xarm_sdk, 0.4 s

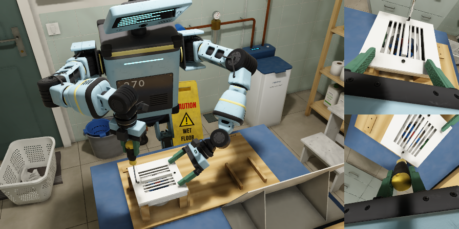R 533 -125 286, -1 0 -100, 61 79 -1, 32. L 526 32 131, 6 -85 -52, -100 -7 0, 109. Base. Camera 1322 -148 988, -79 17 -59, 24 97 -3
right.set_servo_cartesian([533.5, -124.7, 285.5, -179.6, -0.5, 142.4])
right.set_gripper_position(251)
left.set_servo_cartesian([526.3, 32.1, 130.6, 180.0, -58.3, -86.0])
left.set_gripper_position(846)
base.move(0.0, 0.0, 0.0)

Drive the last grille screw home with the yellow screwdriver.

right.set_servo_cartesian([530.8, -125.8, 283.5, -179.7, -0.2, 88.5])
right.set_gripper_position(0)
left.set_servo_cartesian([525.6, 32.9, 124.1, 179.5, -57.5, -85.6])
base.move(-0.2, 0.2, 0.0)
